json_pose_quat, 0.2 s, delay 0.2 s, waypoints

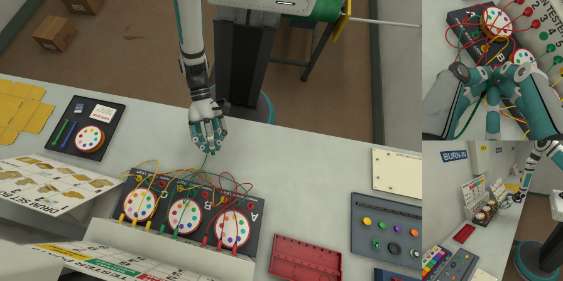R 577 23 186, 73 36 -59, 26 -93 -24, 17, tips 0 -16 147, 15 -5 146, 9 13 147, -9 14 147, -16 -6 147. Base. Camera 808 116 819, -37 -15 -92, -24 97 -6
{"arm": {"position": [0.577, 0.023, 0.186], "rotation": [0.169, -0.888, -0.068, -0.422], "gripper": 0.017, "thumb": [0.000, -0.016, 0.147], "index": [0.015, -0.005, 0.146], "middle": [0.009, 0.013, 0.147], "ring": [-0.009, 0.014, 0.147], "little": [-0.016, -0.006, 0.147]}, "base": [0.000, 0.000, 0.000]}

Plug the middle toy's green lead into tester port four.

{"arm": {"position": [0.679, 0.019, 0.186], "rotation": [0.123, -0.882, 0.052, -0.453], "gripper": 0.014, "index": [0.015, -0.005, 0.147], "ring": [-0.011, 0.002, 0.142], "little": [-0.010, 0.005, 0.142]}}
